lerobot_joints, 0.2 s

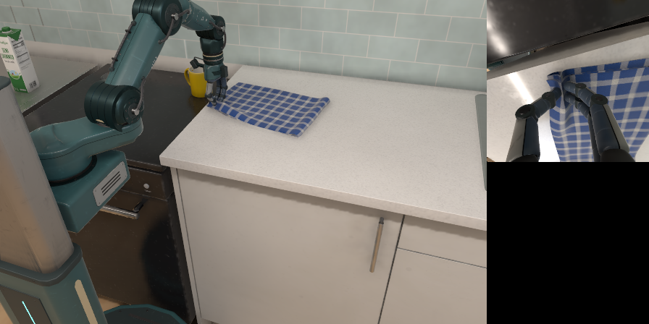R joints 39 -31 44 78 0 56 5, 571 -142 87, 2 0 -100, 98 -22 2, 2, tips 0 -15 122, 10 2 122, -10 1 122. Torso joints 694. Camera -503 -665 699, 75 31 -58, 36 -93 -4
{"j1.pos": 38.5, "j2.pos": -30.6, "j3.pos": 44.1, "j4.pos": 78.3, "j5.pos": 0.1, "j6.pos": 56.1, "j7.pos": 4.6, "grip.pos": 2, "thumb_x.pos": 0.0, "thumb_y.pos": -15.3, "thumb_z.pos": 121.8, "index_x.pos": 9.7, "index_y.pos": 1.6, "index_z.pos": 122.4, "middle_x.pos": -9.7, "middle_y.pos": 1.2, "middle_z.pos": 122.5, "t1.pos": 694.5}

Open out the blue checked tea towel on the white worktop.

{"j1.pos": 36.7, "j2.pos": -27.9, "j3.pos": 45.3, "j4.pos": 72.7, "j5.pos": -0.1, "j6.pos": 61.9, "j7.pos": 3.7, "grip.pos": 0, "thumb_x.pos": 0.0, "thumb_y.pos": 12.4, "thumb_z.pos": 106.0, "index_x.pos": 9.7, "index_y.pos": -18.5, "index_z.pos": 109.9, "middle_x.pos": -9.7, "middle_y.pos": -19.1, "middle_z.pos": 110.0, "t1.pos": 694.6}
